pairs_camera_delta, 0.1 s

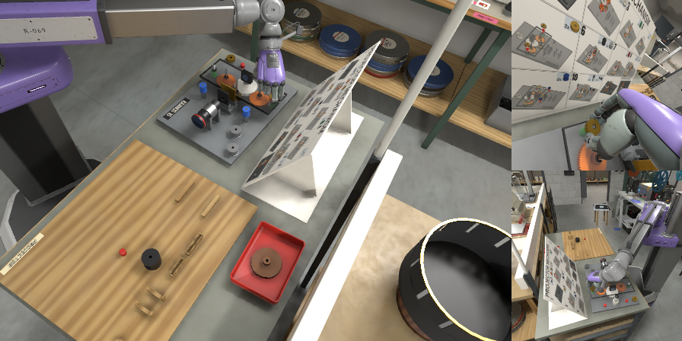R 54 -220 1088, -6 55 83, 12 83 -54, 22, tips 15 29 122, 24 67 123, 6 66 123, -8 29 67, -17 31 58. Base. Camera 842, 6 -56 -83

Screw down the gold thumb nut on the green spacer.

position x=+0 y=+1 z=+0 rotation rx=-1.3 ry=+6.2 rz=+10.4 grip=+1 thumb thumb_x=-1 thumb_y=+1 thumb_z=+0 index index_x=+0 index_y=+0 index_z=+0 middle middle_x=+0 middle_y=+1 middle_z=+0 ring ring_x=+0 ring_y=+0 ring_z=+2 little little_x=+1 little_y=+0 little_z=+1 | base forward=+0 left=+0 turn_left=+0.0
